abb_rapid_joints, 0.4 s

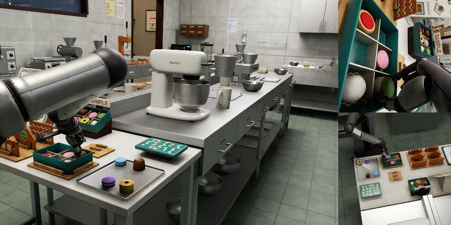R joints 119 48 39 111 47 48 -119, 542 -203 48, 10 -35 -93, 96 28 0, 18, tips 12 17 104, 12 60 105, 5 37 56, -8 35 50. Torso joints 789. Base. Camera -407 -485 441, 97 -2 -25, -1 -100 4
MoveAbsJ [118.8,47.8,39.0,110.6,47.5,47.7,-118.7], vmax, fine, tool0;
g_MoveTo 18.5;
Set_thumb [12.3,17.4,104.1];
Set_index [12.4,60.3,105.2];
Set_middle [5.4,36.6,56.2];
Set_ring [-8.3,35.5,49.8];
Set_torso [788.8];
Set_base [0.0,0.0,0.0];

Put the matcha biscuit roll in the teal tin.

MoveAbsJ [116.6,47.1,38.9,109.7,45.1,47.1,-116.6], vmax, fine, tool0;
g_MoveTo 4.0;
Set_thumb [12.4,22.4,103.3];
Set_index [13.2,55.4,104.3];
Set_middle [5.3,36.6,56.5];
Set_ring [-8.3,35.5,49.7];
Set_base [-0.1,-0.1,0.0];
